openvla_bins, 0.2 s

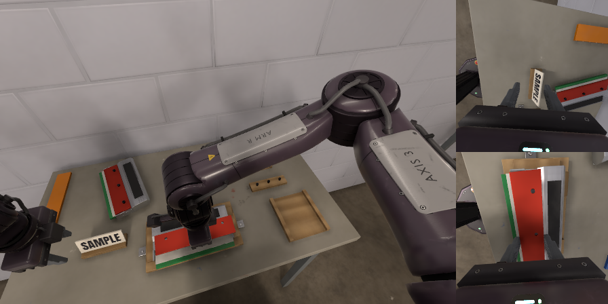R -77 220 552, -4 60 80, -28 -78 57, 50. L -397 228 480, -5 58 81, -28 -79 55, 50. Base. Camera 628, 0 -70 -72

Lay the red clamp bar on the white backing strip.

121 136 132 128 128 128 92 128 128 128 128 128 128 116 128 128 128
